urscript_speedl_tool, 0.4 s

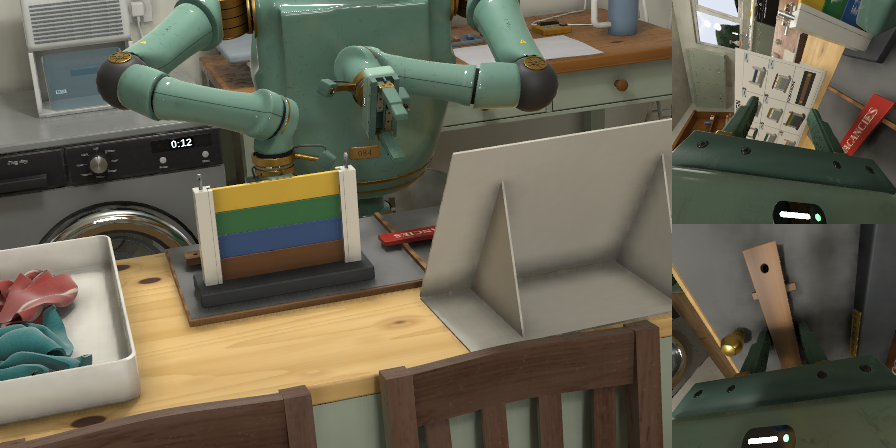R -134 660 1693, 0 100 0, 26 0 -97, 41. L 64 493 1692, 24 31 -92, -8 95 30, 69. Camera 1550, -2 35 94, 100 7 0

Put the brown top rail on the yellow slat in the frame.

speedl(in_tool([0.000, 0.000, -0.002, 0.00, 0.00, 0.00]), a=5) # right
rq_move(253) # right
speedl(in_tool([0.000, 0.000, 0.000, 0.00, 0.00, 0.00]), a=5) # left
rq_move(96) # left
